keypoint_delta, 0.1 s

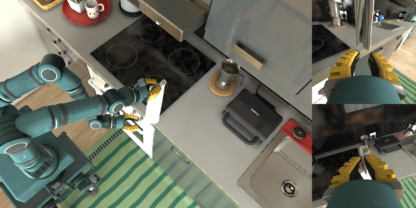R 31 943 548, 79 34 51, 54 -1 -84, 1. L -56 1273 530, 99 14 0, -1 7 -100, 23. Camera 2226, 3 89 45, 100 -3 0

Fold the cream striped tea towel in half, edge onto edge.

R500500500 L500500500500500505500500496
